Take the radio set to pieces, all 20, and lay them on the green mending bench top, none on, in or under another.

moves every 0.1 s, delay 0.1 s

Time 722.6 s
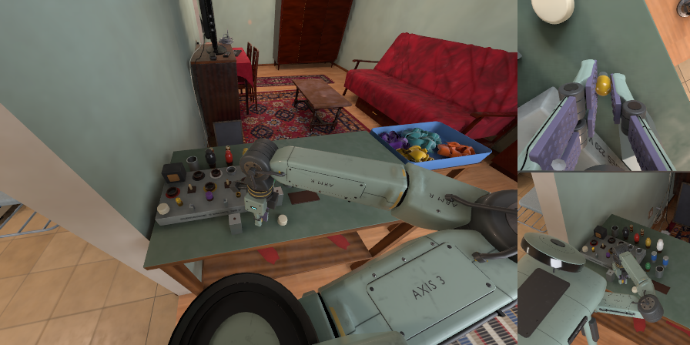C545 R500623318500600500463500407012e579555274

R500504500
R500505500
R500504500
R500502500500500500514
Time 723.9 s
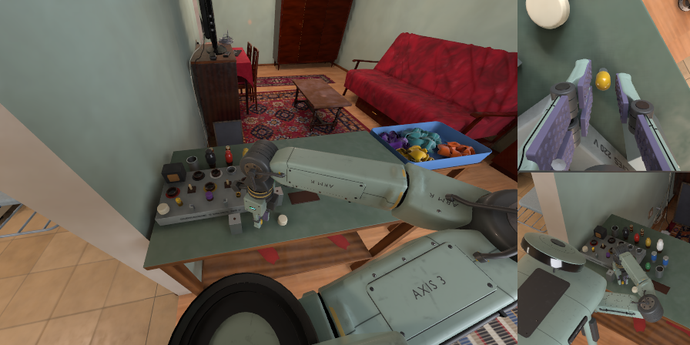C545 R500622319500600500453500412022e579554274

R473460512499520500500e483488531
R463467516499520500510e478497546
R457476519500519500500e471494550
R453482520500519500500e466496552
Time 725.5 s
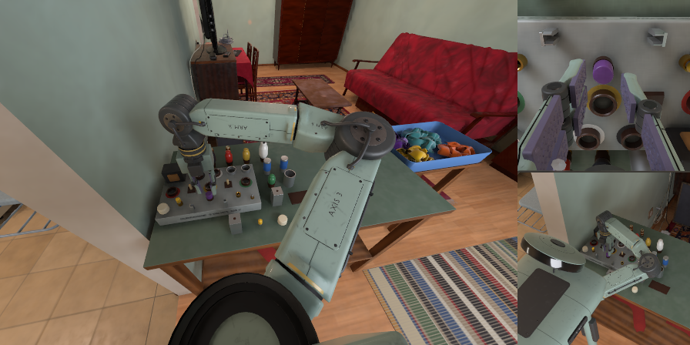C545 R457607337500600500402500481032e546551316

R500517500
R500514500
R500509500
R500505500
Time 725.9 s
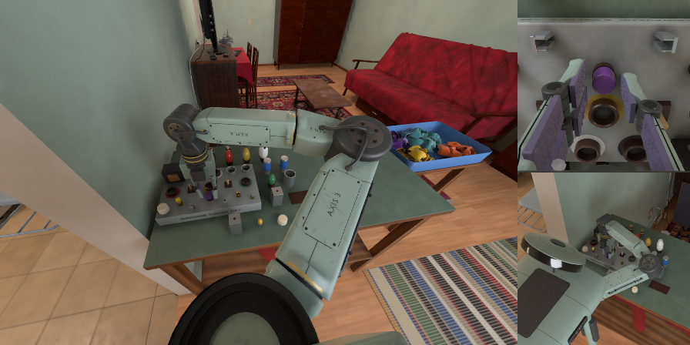C545 R458613337500600500402500481032e546553317

R500502500
hold
R500500500500500500480
hold
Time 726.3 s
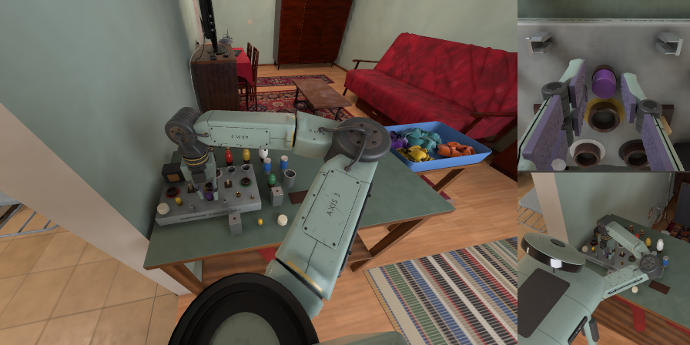C545 R458614337500600500402500481032e546554317

hold
hold
hold
hold
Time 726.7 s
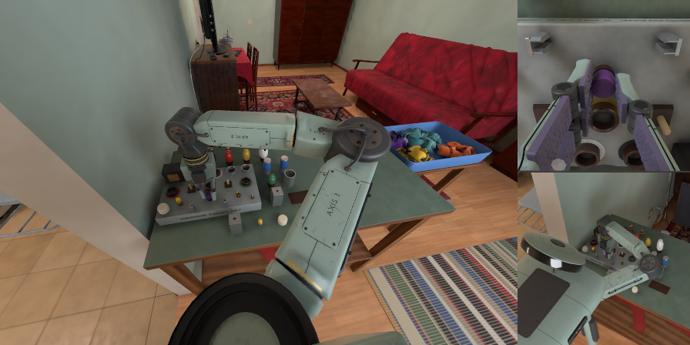C545 R458614337500600500402500481020e546554317

hold
hold
R500497500
R500494500
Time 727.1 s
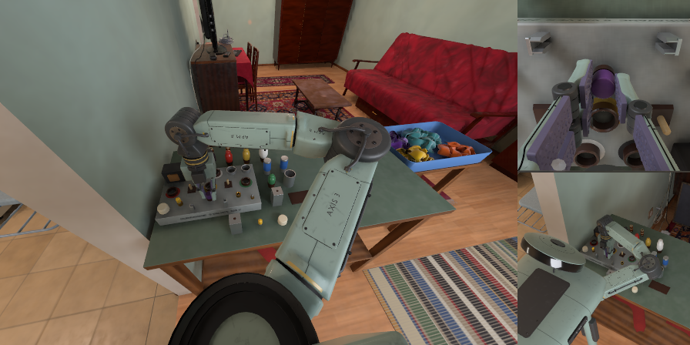C545 R458614337500600500402500481019e546554317

R501486500
R501479500
R500478500
R500485500
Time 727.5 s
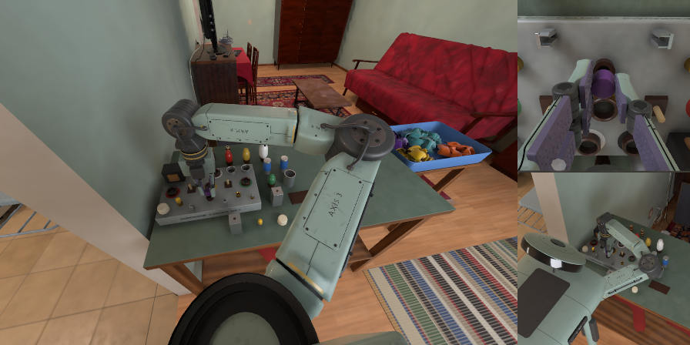C545 R458609337500600501402500481019e546552317

R500492500
hold
hold
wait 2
R501500491
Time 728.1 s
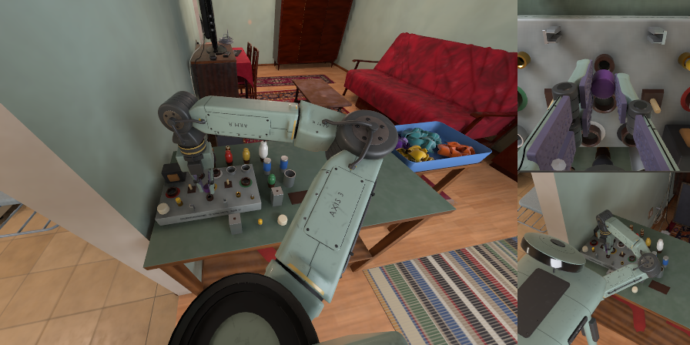C545 R458606337500600500402500481019e546550316

R503501481
R506503468
R509507459
R510515456
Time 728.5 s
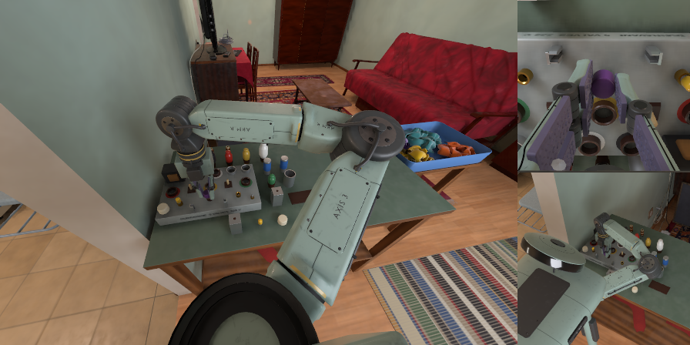C545 R459606330500600501402500481019e548549314

R508523459
R505532470e506513501
R504536481499500500504
R502530491
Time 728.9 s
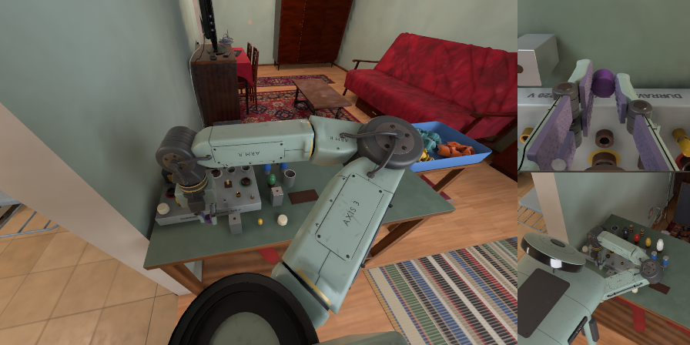C545 R462615314500600501402500481019e553551311

R501520497
R500511500
R500507500
R500504500
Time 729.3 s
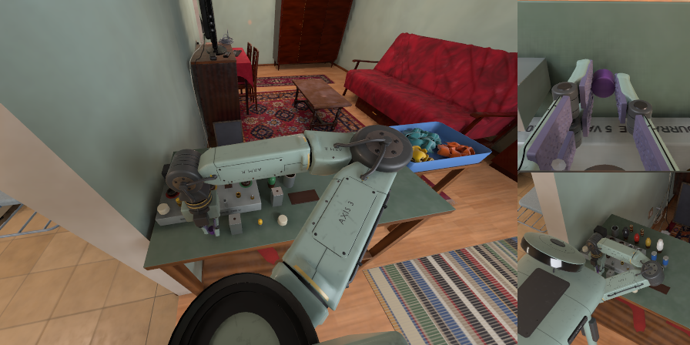C545 R463625311500600500402500481019e553555312

R500503500500500500515
R500503500499500500512
hold
R500500500500500500500
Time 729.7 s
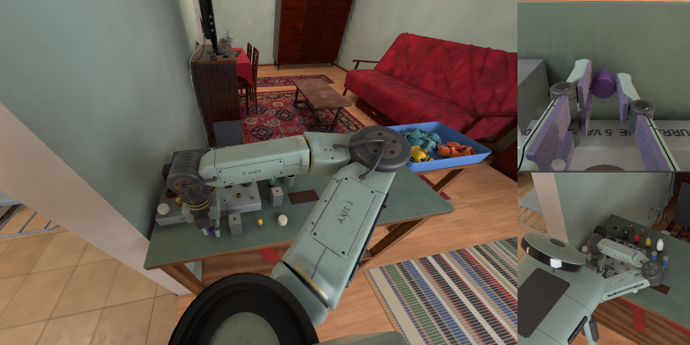C545 R463626311500600500402500481024e553556313

hold
hold
hold
R500490500
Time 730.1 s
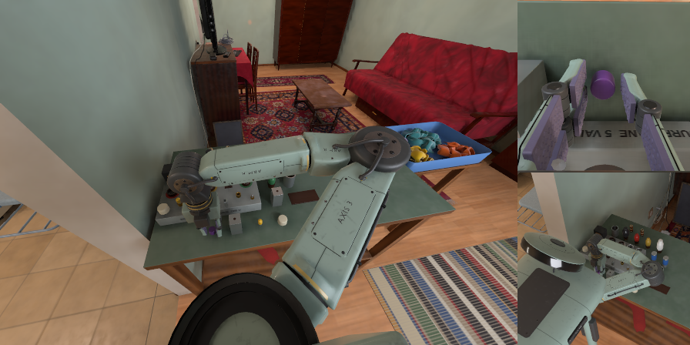C545 R463626311500600500402500481032e553556313

R499479500
R494467502
R487459505
R477459508
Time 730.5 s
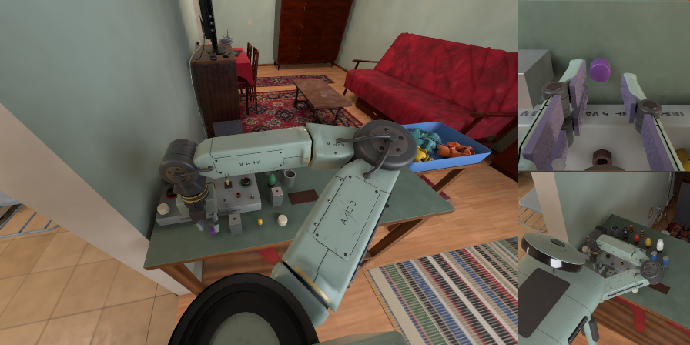C545 R461616312500600500402500481032e553552312

R467464511500500500510e466490520
R460474513e460494524
R456482515e453503528
R454489516e451508528
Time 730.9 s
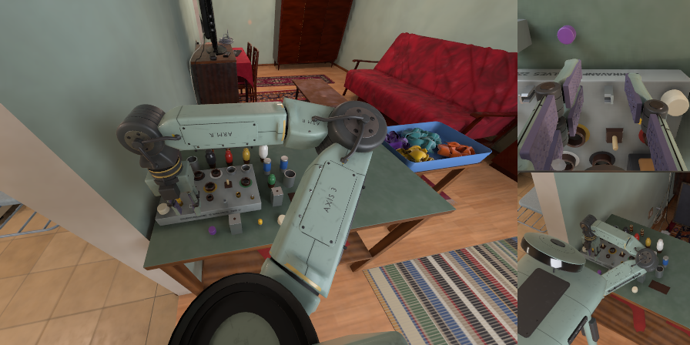C545 R447602317500600500402500481042e540546318

R453497515500500500500e452507523
R455506514e455503517
R461512513
R474515509
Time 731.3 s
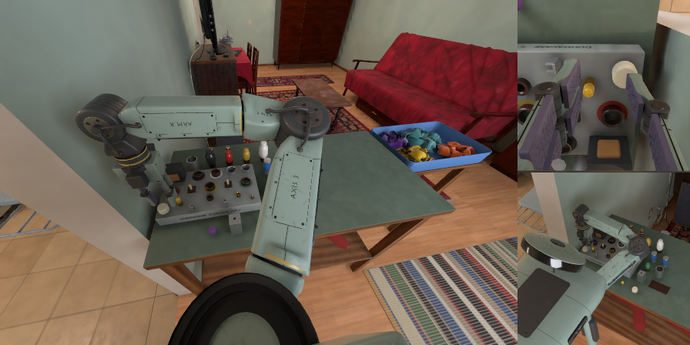C545 R429602323501600499402500481042e521549328

R488515505
R496509502
hold
hold
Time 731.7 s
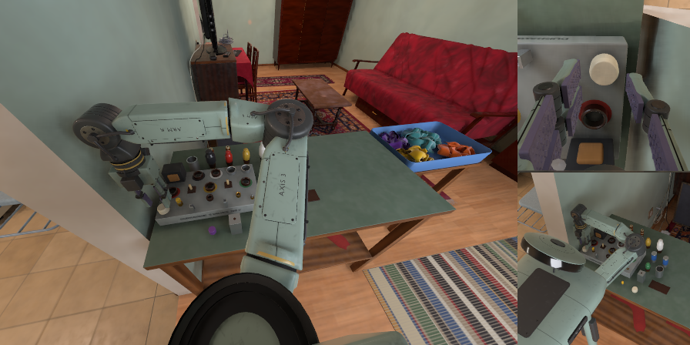C545 R423607325500600500402500481042e514550330

hold
R501509500
R500517500
R500520500
R500516500
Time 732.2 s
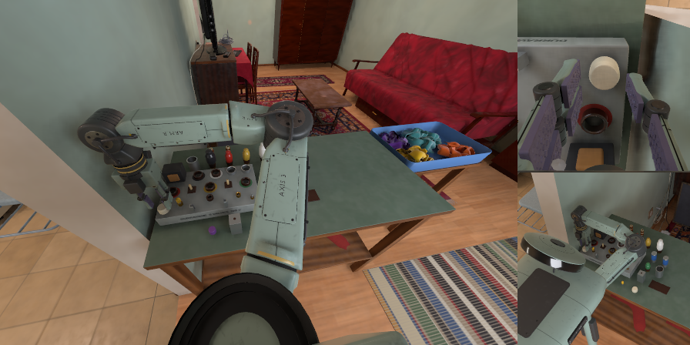C545 R424610325500600500402500481042e514552331

R500511499
R500506500
hold
R500501500
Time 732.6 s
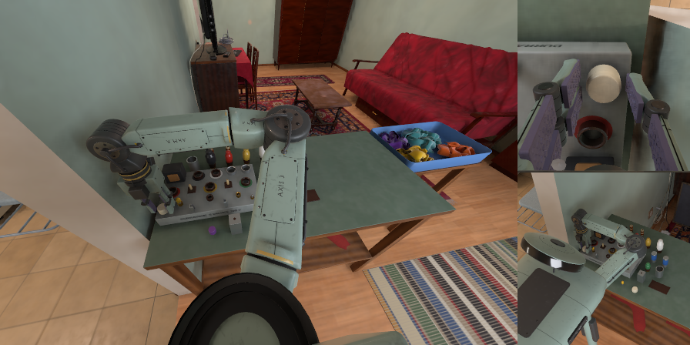C545 R424615324500600500402500481042e514554331

R500500500500500500482
hold
hold
hold
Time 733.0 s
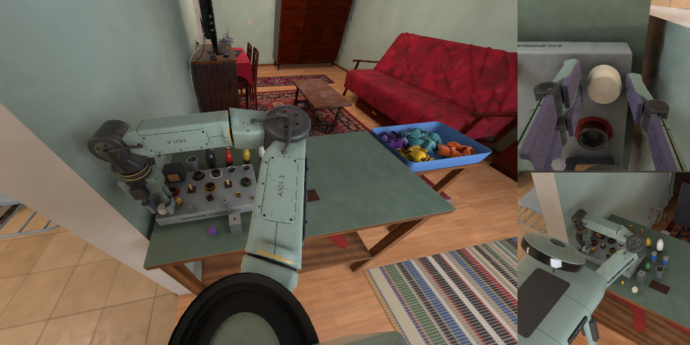C545 R424616324500600500402500481038e514554331

hold
hold
hold
hold
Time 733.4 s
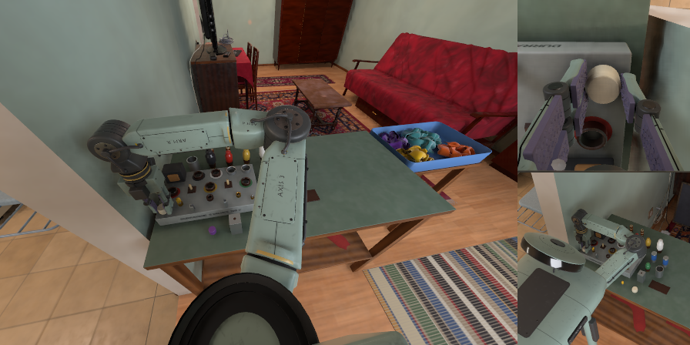C545 R424616324500600500402500481030e514554331

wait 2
R501497500
R501493500
R501486500
R500481500
R500482500
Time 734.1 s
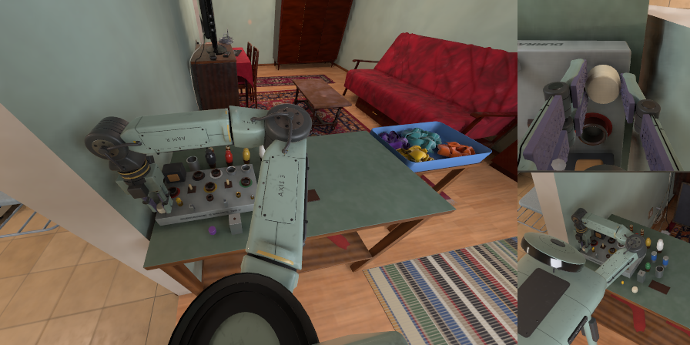C545 R424613324500600500402500481030e514553331

R500485500
R500492500
R500497500
hold
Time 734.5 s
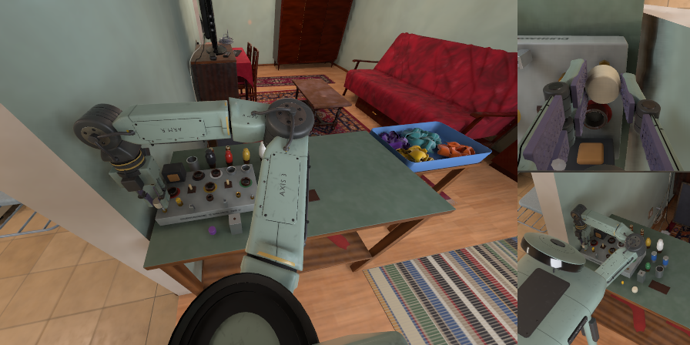C545 R424607325500600500402500481030e514550330

hold
R502497493
R506496485
R511502473
R514512465e509503499
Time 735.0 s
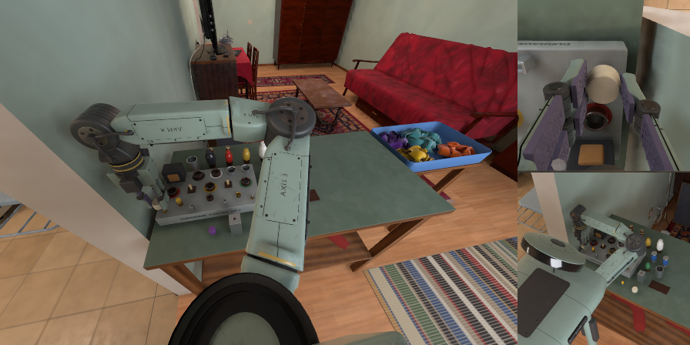C545 R425606322500600500402500481030e515549329

R514523463
R512531469
R508537478
R505537487
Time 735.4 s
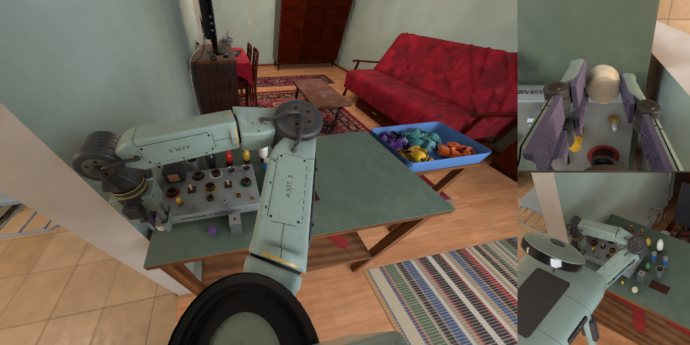C545 R430614308500600501402500481030e518551329

R503530494
R501519498
R500511500
R500506500
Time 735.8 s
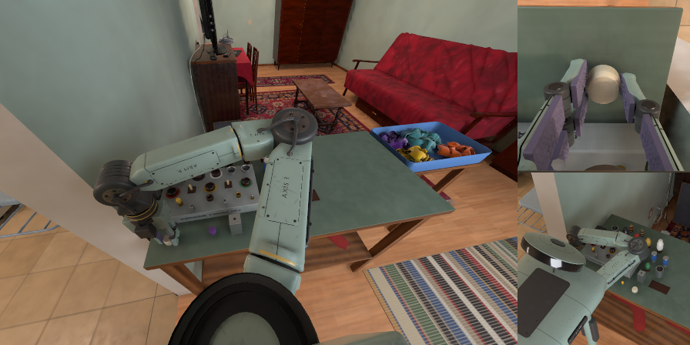C545 R432627304500600500402500481030e518556331

R500503500
R500502500500500500514
R500501500500500500512
hold
hold
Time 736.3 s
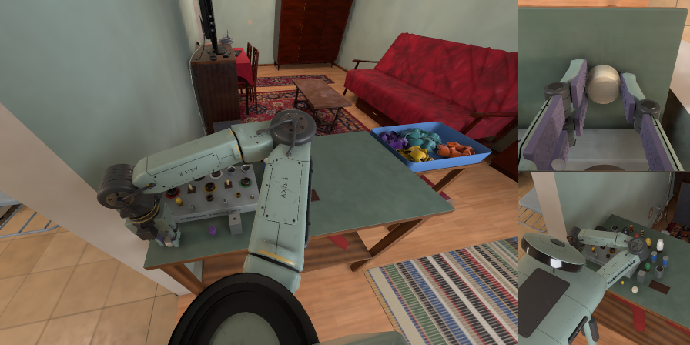C545 R432629305500600500402500481030e517556331

hold
hold
hold
hold
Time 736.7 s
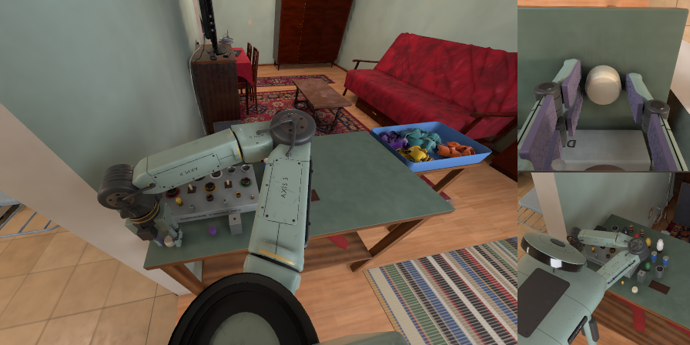C545 R432629304500600500402500481042e517556331

hold
hold
R500490501
R500478503
R501464510
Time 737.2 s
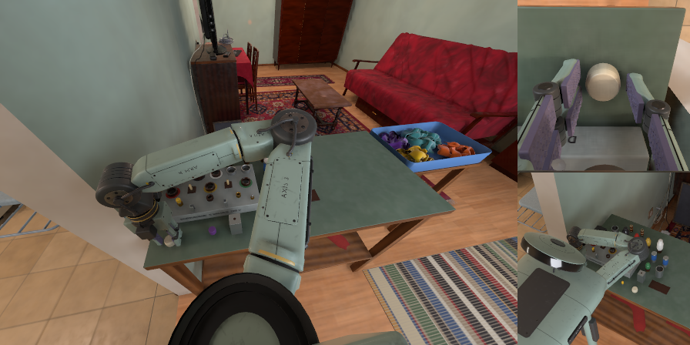C545 R432626305500600500402500481042e518556331

R502457518e510488493
R503459529
R504466538500500500480
R504476545
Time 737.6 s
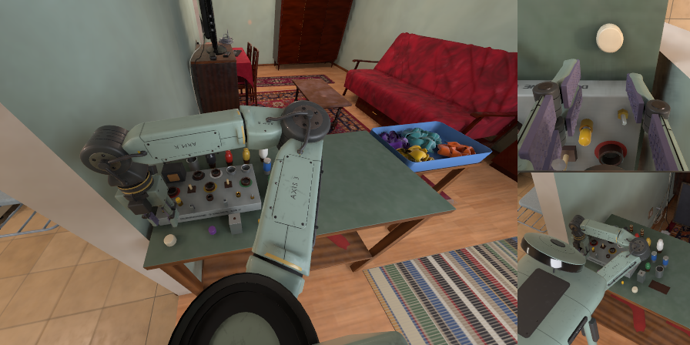C545 R432609314500600500402500481042e521551328

R505486545
R503497534
R502504523
R501505510
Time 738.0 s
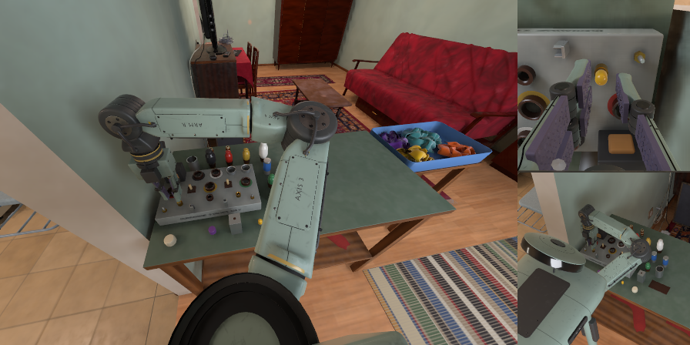C545 R434605329500600500402500481022e524550327

hold
hold
hold
R500509500
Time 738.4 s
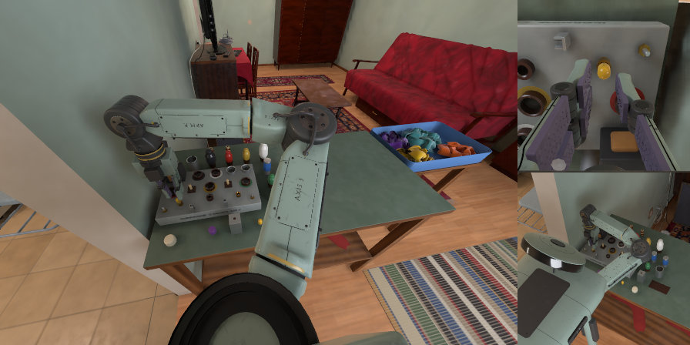C545 R434605331500600500402500481022e524551327

R499517500
R499520500
R500517500
R500511500
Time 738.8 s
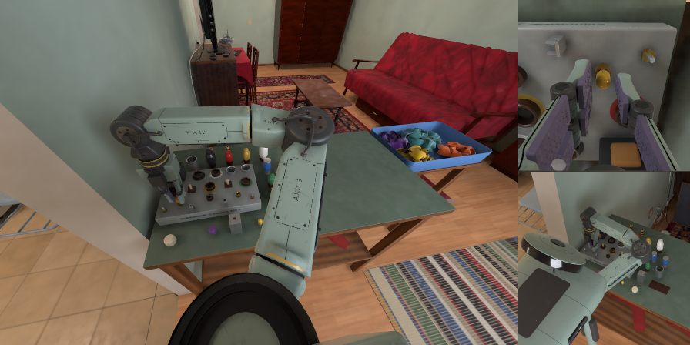C545 R434612331500600500402500481022e524553328

R500506500
R500502500
hold
hold
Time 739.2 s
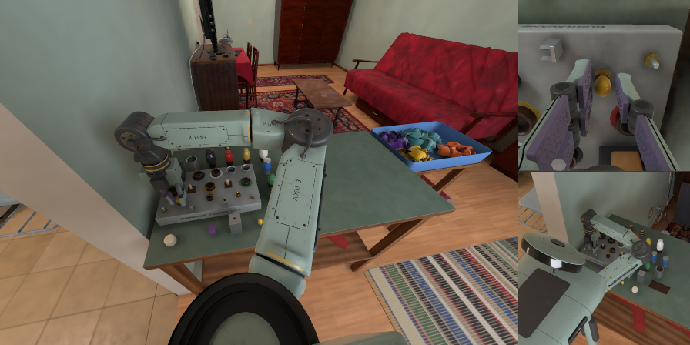C545 R434614331500600500402500481022e524555329

R500500500500500500487
hold
hold
hold
hold
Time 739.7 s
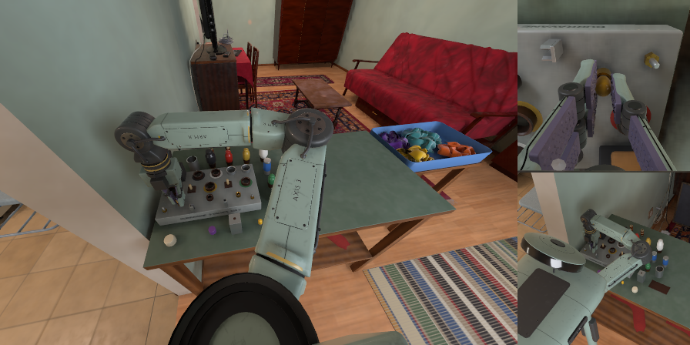C545 R434614331500600500402500481012e525555329

hold
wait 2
R500499500500477500500
R500499500500454500500e499516505
R500498500500442500500
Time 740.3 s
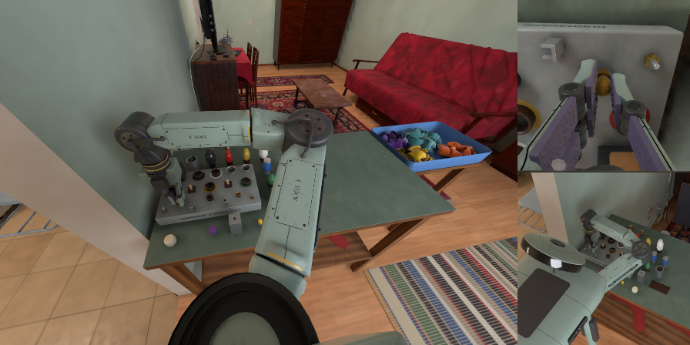C545 R434614331500600500404500471012e525555329

R500498500500441500500
R500498500500442500500
R500498500500441500500
R500498500500443500500
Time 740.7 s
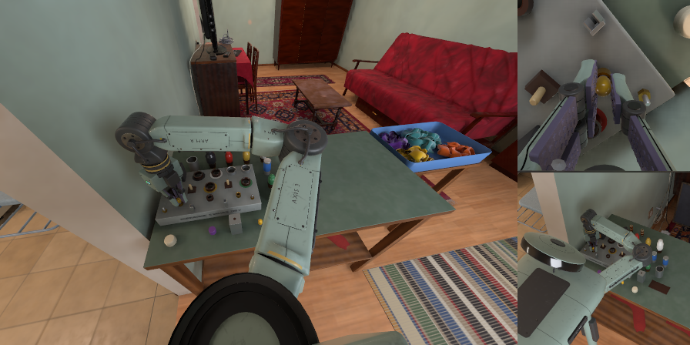C545 R434615331500600500458500409012e524563331

R500498500500442500500
R500498500500443500500e499500500
R500498500500441500500
R500498500500441500500
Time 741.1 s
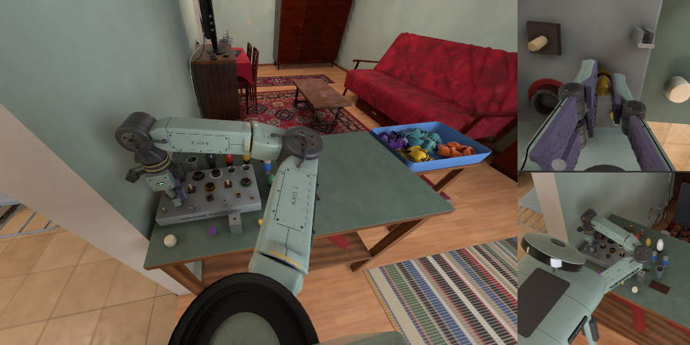C545 R434614331500600500537500407012e524566331

R499498500500442500500e499503501
R499498500500442500500e501491499
R499498500500442500500
R499498500500441500500
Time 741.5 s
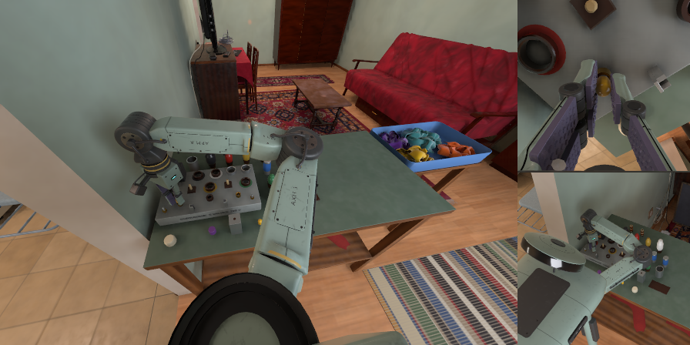C545 R434614331500600500594500465012e523566331

R499498500500443500500e500500500
R499498499500442500500e502491498
R500498499500443500500
R500498499499442500500
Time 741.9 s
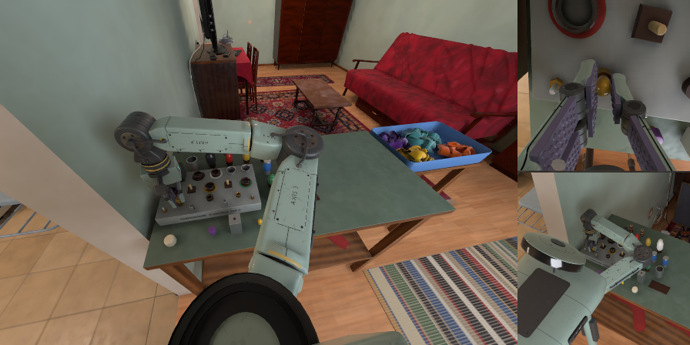C545 R434614331500600500589500546012e523566331

R500498499499445500500
R500498499500465500500
R500498499500485500500
hold
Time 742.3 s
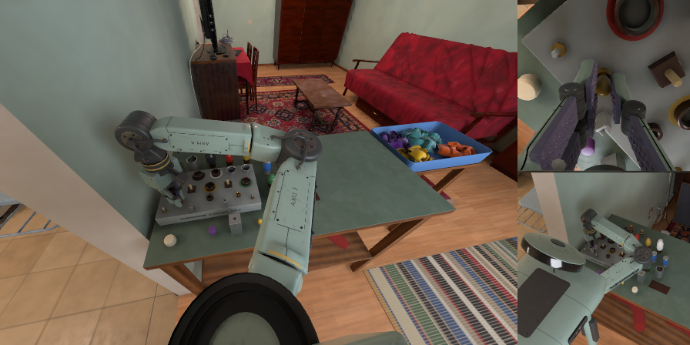C545 R434614331500600500538500592012e523569332

hold
R500500500500500500500
hold
hold
hold
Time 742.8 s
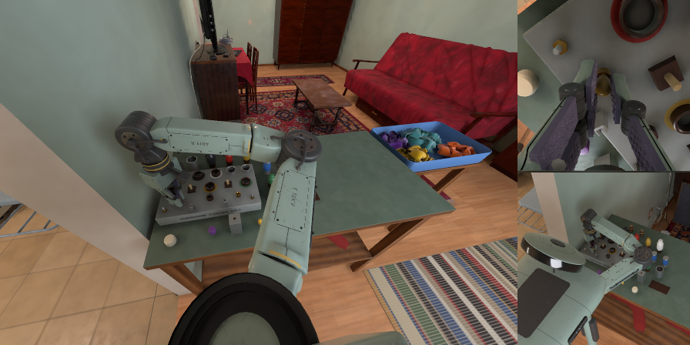C545 R434614331500600500535500594012e523569332

R500500500500500500510
hold
hold
hold
R500500500500502500500
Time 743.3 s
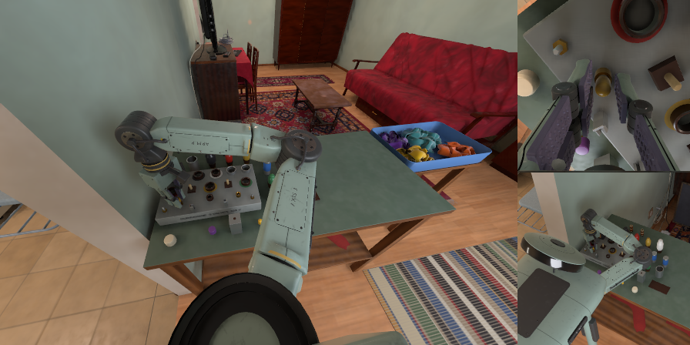C545 R434614331500600500535500594022e523569332

R500499499500519500500
R500499499500541500500
R500499500500555500500
R500500500500557500500
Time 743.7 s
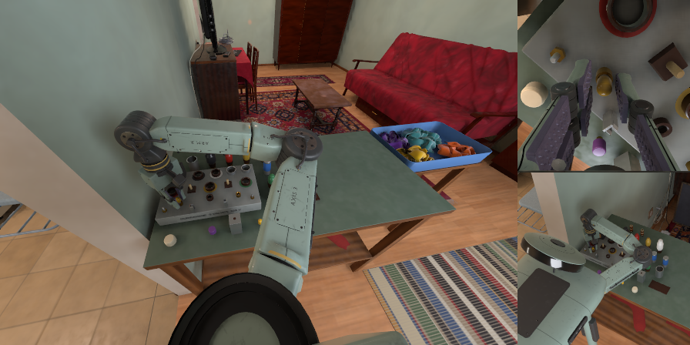C545 R434614331500600500560500580022e523567332

R500500500500558500500
R501500500500558500500
R500500500500557500500
R500500500500559500500
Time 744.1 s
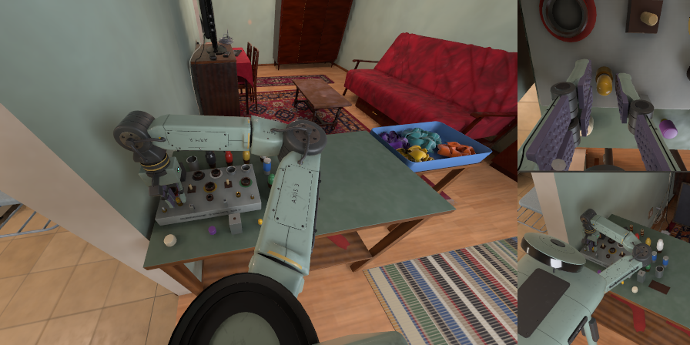C545 R434614331500600500599500512022e524562330

R500500500500557501500
R500500500500559501500
R500500500500558500500
R500500500500558500500
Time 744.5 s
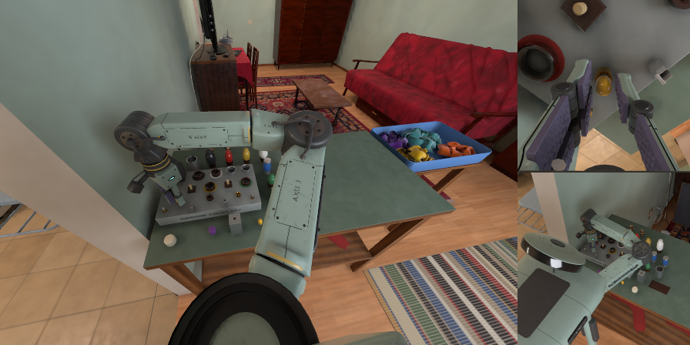C545 R434614331500600500576500435022e524555329

R500500500500558500500
R501500500500558500500e501498499
R500500501500558500500
R500501500500557501500e501505501
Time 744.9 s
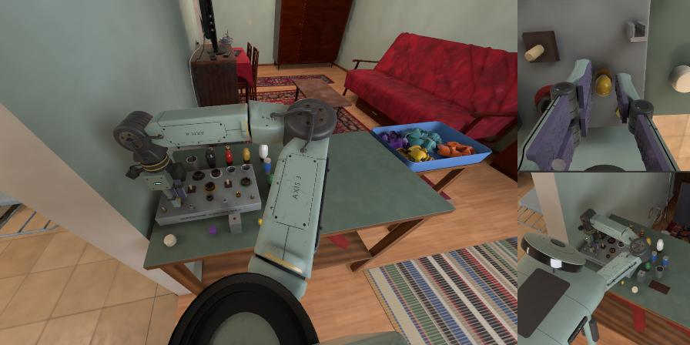C545 R434614331500600500502500400022e524550327

R500500500500557500500e501503501
R500500500500557500500
R499500500500558500500e499499500
R500500500500557500500e500501500
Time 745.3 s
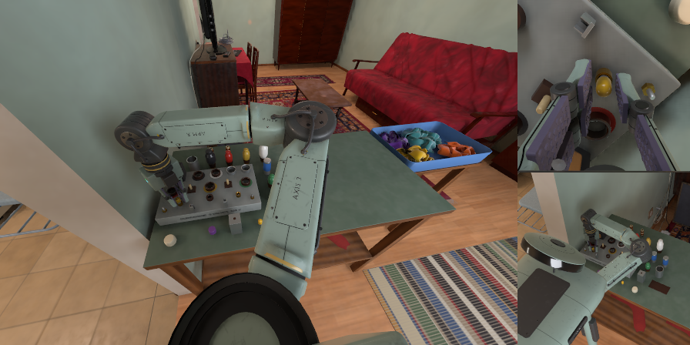C545 R434614331500600500428500431022e524549327

R500500500500557500500e501506502
R500500500500558500500e500502501
R500500499500558500500e500496499
R500500500500558500500e500500500
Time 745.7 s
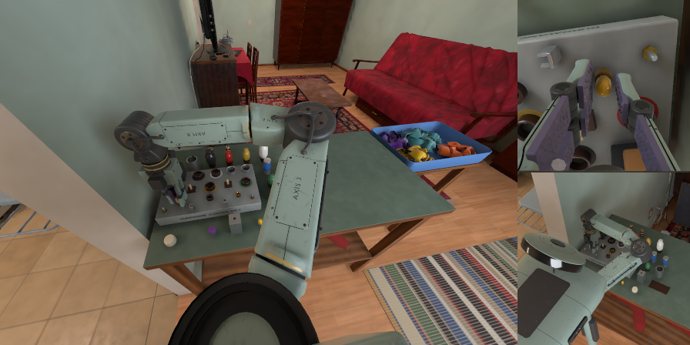C545 R434614331500600500400500505022e524551327

R500500500500558500500e500499499
R500501500500557500500
R501500501500539500500
R500499500500516500500
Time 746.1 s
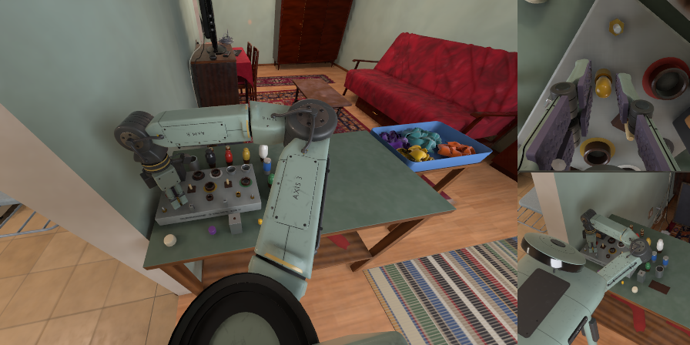C545 R434614331500600500437500578022e524548326

R500500500
R500500500500500500487
R500500500
hold
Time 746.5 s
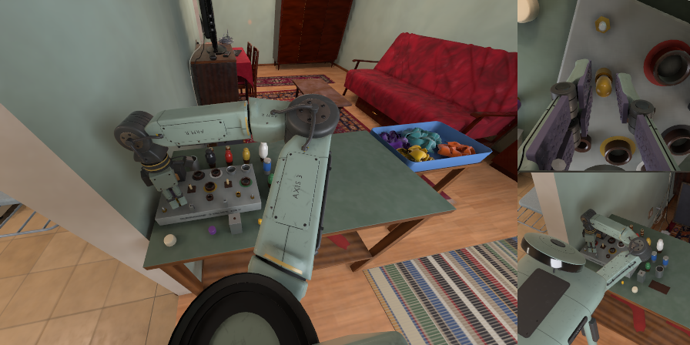C545 R434614331500600500449500586021e524546326

hold
hold
hold
R500500499500498500500
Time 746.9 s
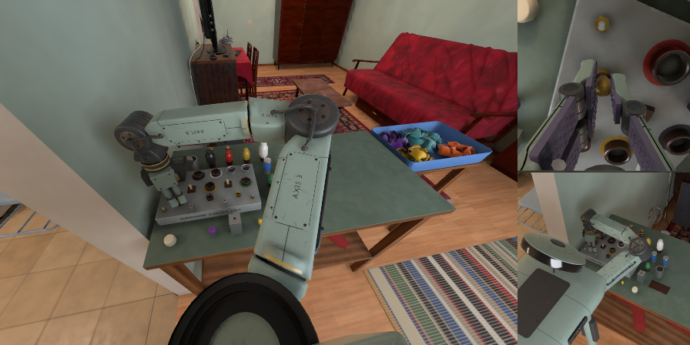C545 R434614331500600500449500586012e524546326

R500500499500481500500
R500499499500459500500e500516506
R500499500500446499500
R500498500500443500500
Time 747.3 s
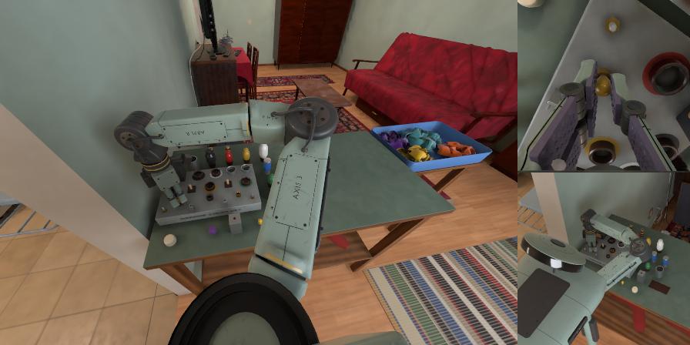C545 R434614331500600500427500568012e525549327

R501498500500442500500
R501498500500442500500
R500498500500442500500e499517505
R500498500500442500500
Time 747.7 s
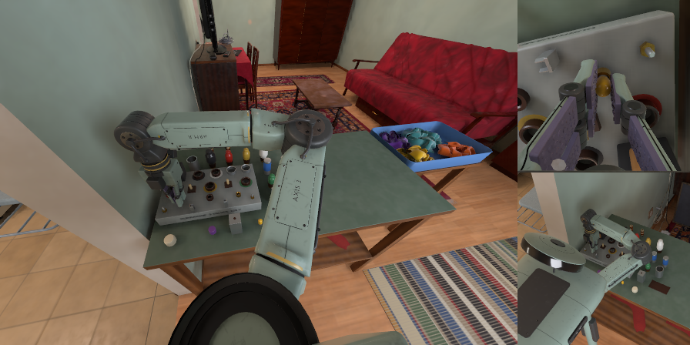C545 R434614331500600500400500493012e525556329

R500498500500443500500
R500498500500441500500
R500498500500441500500e498517504
R500498500500441500500
